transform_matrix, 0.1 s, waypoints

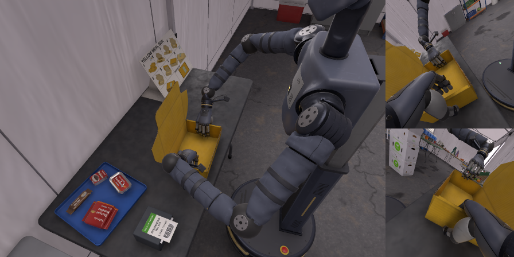R 433 -119 777, -13 21 -97, 7 98 20, 6, tips 18 37 123, 21 56 125, 4 58 124, -12 58 121, -29 64 109. L 442 161 860, -11 -7 -99, 5 100 -7, 40, tips 15 -19 125, 21 -74 125, 4 -74 126, -13 -75 121, -28 -77 110. Base. Camera 272 733 1759, 19 -65 -73, -97 -25 -3
right matrix: -0.989 0.073 -0.131 0.433 0.044 0.977 0.210 -0.119 0.143 0.201 -0.969 0.777; gripper: 0.006; thumb: 0.018 0.037 0.123; index: 0.021 0.056 0.125; middle: 0.004 0.058 0.124; ring: -0.012 0.058 0.121; little: -0.029 0.064 0.109
left matrix: -0.992 0.052 -0.111 0.442 0.060 0.996 -0.066 0.161 0.107 -0.072 -0.992 0.860; gripper: 0.040; thumb: 0.015 -0.019 0.125; index: 0.021 -0.074 0.125; middle: 0.004 -0.074 0.126; ring: -0.013 -0.075 0.121; little: -0.028 -0.077 0.110
base: 0.000 0.000 0.000

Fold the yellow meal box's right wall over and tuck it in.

right matrix: -0.976 0.093 -0.195 0.430 0.053 0.978 0.201 -0.123 0.210 0.186 -0.960 0.765; gripper: 0.001; thumb: 0.017 0.048 0.119; index: 0.021 0.051 0.122; middle: 0.004 0.057 0.123; ring: -0.012 0.057 0.121; little: -0.027 0.062 0.109
left matrix: -0.994 0.039 -0.104 0.450 0.047 0.996 -0.073 0.158 0.101 -0.078 -0.992 0.822; gripper: 0.041; thumb: 0.015 -0.019 0.124; middle: 0.004 -0.074 0.125; ring: -0.013 -0.074 0.121
